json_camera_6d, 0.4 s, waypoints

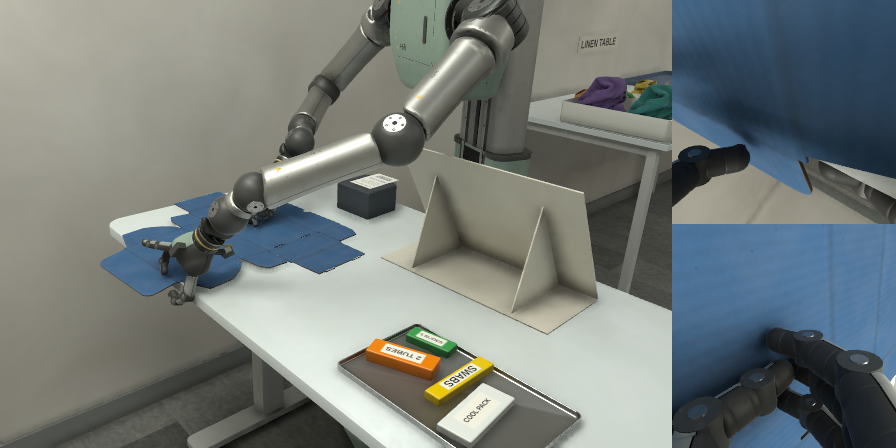R -213 -13 1567, -51 85 -13, -54 -44 -72, 0, tips 0 -2 143, 23 -2 145, 0 9 150, -23 -2 145. L -353 126 1285, -64 61 46, 41 78 -47, 41, tips 0 30 129, 23 -99 132, 0 -28 130, -23 -101 131. Base. Camera 1361, 2 -92 -38
{"right": {"position": [-0.213, -0.013, 1.567], "rotation": [0.666, 0.295, -0.686, -0.542, -0.441, -0.716], "gripper": 0.000, "thumb": [0.000, -0.002, 0.143], "index": [0.023, -0.002, 0.145], "middle": [0.000, 0.009, 0.150], "ring": [-0.023, -0.002, 0.145]}, "left": {"position": [-0.353, 0.126, 1.285], "rotation": [0.649, 0.105, 0.754, 0.415, 0.782, -0.466], "gripper": 0.041, "thumb": [0.000, 0.030, 0.129], "index": [0.023, -0.099, 0.132], "middle": [0.000, -0.028, 0.130], "ring": [-0.023, -0.101, 0.131]}, "base": [0.000, 0.000, 0.000]}

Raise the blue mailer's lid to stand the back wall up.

{"right": {"position": [-0.213, -0.008, 1.569], "rotation": [0.666, 0.294, -0.686, -0.544, -0.438, -0.716], "gripper": 0.000, "thumb": [0.000, -0.002, 0.143], "index": [0.023, -0.002, 0.146], "middle": [0.000, -0.002, 0.146], "ring": [-0.023, -0.001, 0.146]}, "left": {"position": [-0.363, 0.123, 1.292], "rotation": [0.647, 0.105, 0.756, 0.416, 0.782, -0.464], "gripper": 0.040, "thumb": [0.000, 0.031, 0.129], "index": [0.023, -0.103, 0.129], "middle": [0.000, -0.028, 0.130], "ring": [-0.023, -0.103, 0.128]}, "base": [-0.001, 0.000, 0.000]}
